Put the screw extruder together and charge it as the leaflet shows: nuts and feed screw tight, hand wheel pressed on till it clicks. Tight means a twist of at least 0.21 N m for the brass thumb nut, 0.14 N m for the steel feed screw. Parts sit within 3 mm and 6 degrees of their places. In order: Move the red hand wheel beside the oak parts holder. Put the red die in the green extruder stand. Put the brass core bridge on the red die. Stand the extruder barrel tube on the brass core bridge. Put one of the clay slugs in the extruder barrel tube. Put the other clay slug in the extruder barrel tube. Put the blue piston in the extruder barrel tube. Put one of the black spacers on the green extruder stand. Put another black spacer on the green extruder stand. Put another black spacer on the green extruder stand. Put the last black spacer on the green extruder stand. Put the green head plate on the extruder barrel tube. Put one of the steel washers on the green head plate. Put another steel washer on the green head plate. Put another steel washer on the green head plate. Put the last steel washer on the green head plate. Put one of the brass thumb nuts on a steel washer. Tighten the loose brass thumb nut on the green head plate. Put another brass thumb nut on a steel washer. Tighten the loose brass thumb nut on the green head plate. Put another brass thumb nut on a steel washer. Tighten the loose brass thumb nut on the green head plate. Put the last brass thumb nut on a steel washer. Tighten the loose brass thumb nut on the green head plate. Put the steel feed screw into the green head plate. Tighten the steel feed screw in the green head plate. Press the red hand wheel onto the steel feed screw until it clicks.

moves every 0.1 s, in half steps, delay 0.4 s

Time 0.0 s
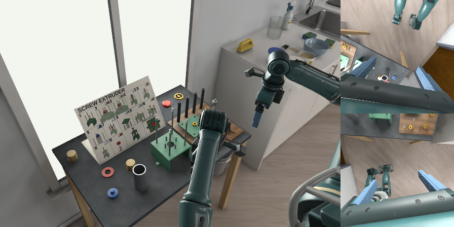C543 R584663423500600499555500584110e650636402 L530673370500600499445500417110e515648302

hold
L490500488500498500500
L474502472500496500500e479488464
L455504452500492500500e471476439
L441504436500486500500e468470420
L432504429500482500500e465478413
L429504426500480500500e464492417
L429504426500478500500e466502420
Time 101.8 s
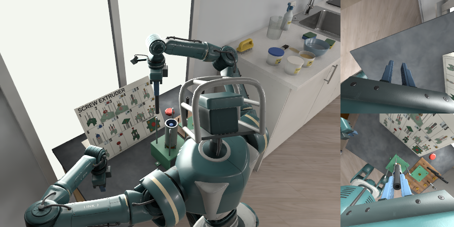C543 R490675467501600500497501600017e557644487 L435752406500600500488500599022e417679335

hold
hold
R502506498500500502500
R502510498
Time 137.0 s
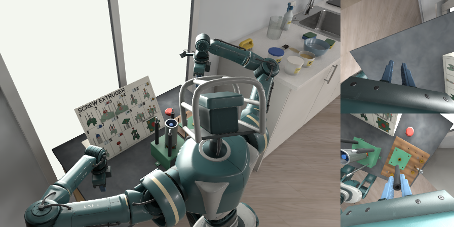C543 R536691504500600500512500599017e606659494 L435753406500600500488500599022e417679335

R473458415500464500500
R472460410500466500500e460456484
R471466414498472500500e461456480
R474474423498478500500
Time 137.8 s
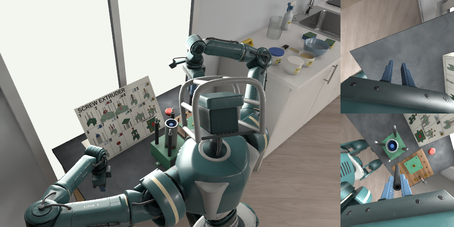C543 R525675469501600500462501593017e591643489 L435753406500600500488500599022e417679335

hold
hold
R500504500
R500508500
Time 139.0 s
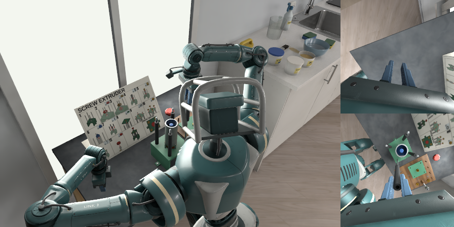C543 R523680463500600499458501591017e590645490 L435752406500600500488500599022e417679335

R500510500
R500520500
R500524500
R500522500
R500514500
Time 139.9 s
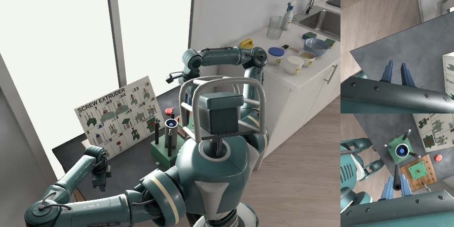C543 R523686463500600499458501591017e590647492 L435752406500600500488500599022e417679335

R500542500
R500564500
R500578500
R500586500e499528516
R500586500e498526514
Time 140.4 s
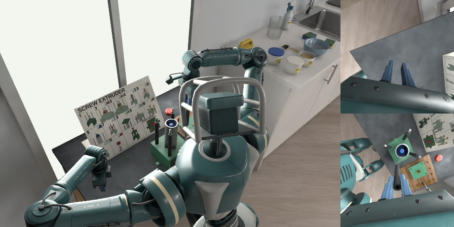C543 R523688463501600499458501591017e591647492 L435752406500600500488500599022e417679335

R502582500e494528515
R502576500e492528515
R500560500e492520511
R500540500
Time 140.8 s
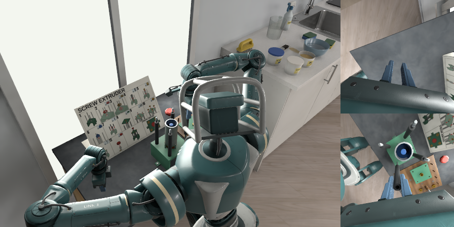C543 R523706463501600499458501591017e590654496 L435753406500600500488500599022e417679335

R500520500
hold
hold
R500502500500500500515
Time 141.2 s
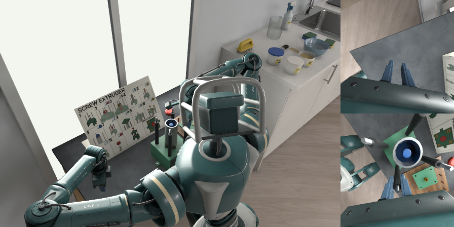C543 R523721463501600499458501591017e589659499 L435752406500600500488500599022e417679335

R500502500500500500511
hold
hold
R500494500
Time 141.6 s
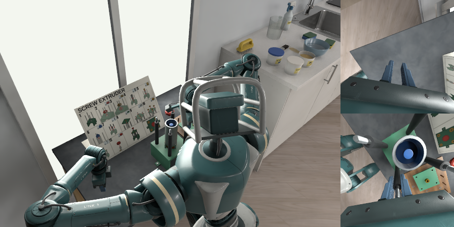C543 R523723463500600499458501591018e588659499 L435752406500600500488500599022e417679335

R500472500
R500446500
R500422500
R502408502500500500514e511466480
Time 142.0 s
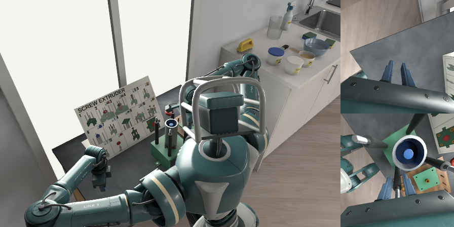C543 R523723463501600499458501591028e588659499 L435752406500600500488500599022e417679335

R505414517500506500500
R511438532500512500500
R518496551500522498500
R521548562500532498500
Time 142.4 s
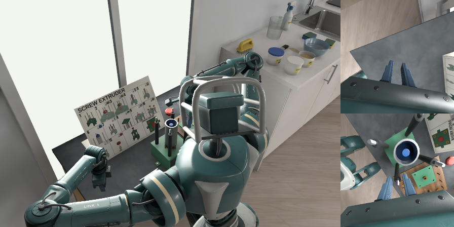C543 R523710463500600499458501591028e591654496 L435752406500600500488500599022e417679335

R521568560500538500500
R520566554502538500500
R518562549502538500500e532530503
R517558547500538500500
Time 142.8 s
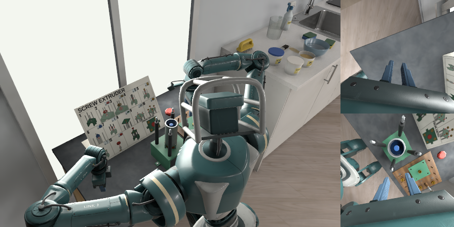C543 R526702471501600499470501595042e598657496 L435752406500600500488500599022e417679335

R517554547500538500500
R515554545502536500500
R515554545502536500500
R517554545502538500500
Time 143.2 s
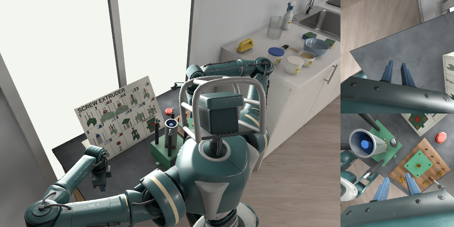C543 R530715482500600499495501600042e603663497 L435752406500600500488500599022e417679335

R517556545500538500500
R517560547500536500500
R518564551502536500500e514518498
R518566551502536500500
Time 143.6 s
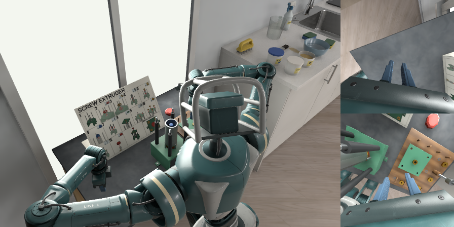C543 R534728493500600500526500596042e609671498 L435752406500600500488500599022e417679335

R518570551502534500500
R517572547500528500500
R511562530500518500500
R506548513502510500500
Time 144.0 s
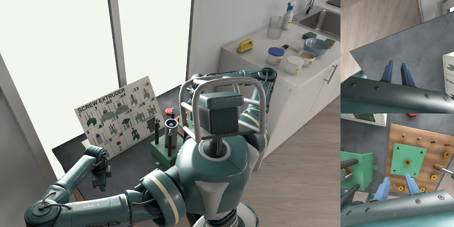C543 R538742504500600500552500585042e612676498 L435753406500600500488500599022e417679335

R501524504
hold
R498500500
hold
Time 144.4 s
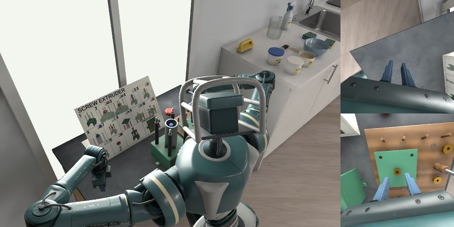C543 R541755511501600499566500575042e611680498 L435752406500600500488500599022e417679335

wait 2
R498512500
R494524499498500500500
R496530499
R500526498
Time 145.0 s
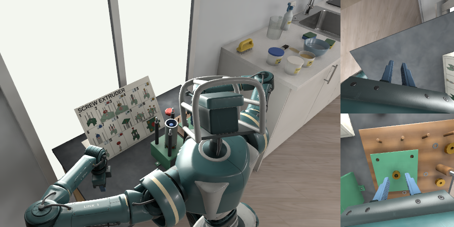C543 R541759512500600501568499574042e611681499 L435752406500600500488500599022e417679335

R500514500
hold
R500500500
R500500500500500500460
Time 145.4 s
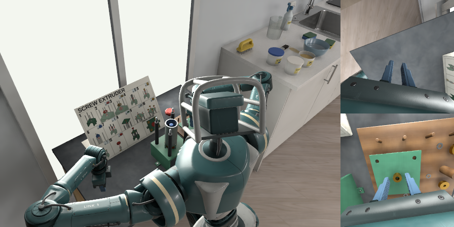C543 R540763512501600500568500574042e609682500 L435752406500600500488500599022e417679335

R500500500500500500460
R500500500500500500460
hold
hold
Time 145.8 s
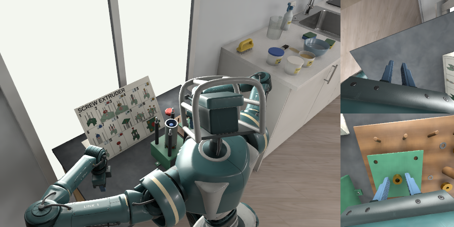C543 R540765512501600500568500574041e609682500 L435752406500600500488500599022e417679335

hold
R500496500
R500476500
R500450500
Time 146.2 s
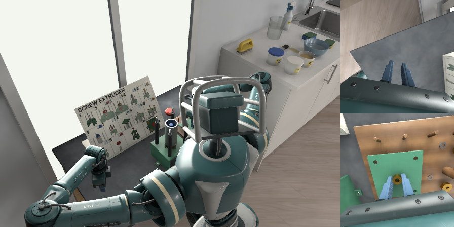C543 R540765512501600500568500574024e609683500 L435752406500600500488500599022e417679335

R498428500
R498414500
R500424500
R500442500
R500470500
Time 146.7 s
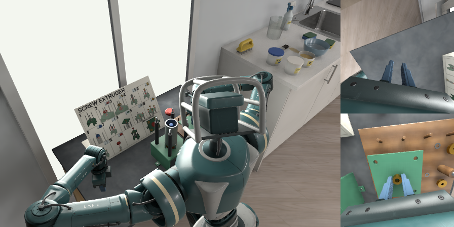C543 R540756512501600500568500574024e611681499 L435752406500600500488500599022e417679335

hold
R500498500
hold
R500494500
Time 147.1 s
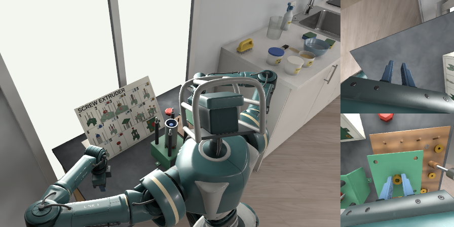C543 R540743512500600500567500574024e613678498 L435752406500600500488500599022e417679335

R500474500
R500450500e505482495
R498428500e503476494
R496412497e501472494
R491404491e492470497
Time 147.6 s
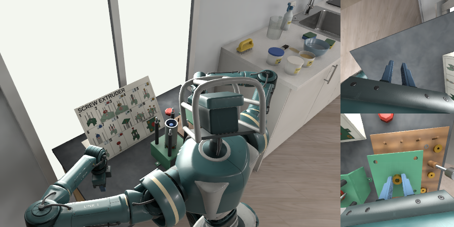C543 R540741512501600500567500574024e613678497 L435752406500600500488500599022e417679335

R483404481e482466499
R469416465e474458500
R457430453
R448440443
